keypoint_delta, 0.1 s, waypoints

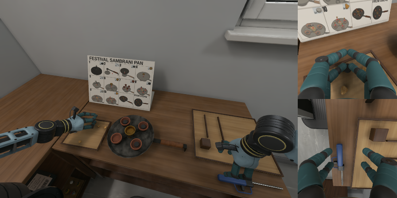R 300 479 143, 0 100 0, 17 0 99, 66, tips 19 -41 132, 19 41 131, -19 41 131, -19 -41 131. L -311 543 389, 45 56 69, 84 0 -55, 0, tips 19 7 131, 19 -8 131, -19 -9 130, -19 10 130. Base. Head 12 45. Camera 584, 0 71 71, 100 0 0

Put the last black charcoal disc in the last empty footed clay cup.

R501500501498500494500501502t500500500i500500500m500501500r500499500 L506499494511497499460497523t500515500i500485500m500487501r500512501 B500500500 E502500
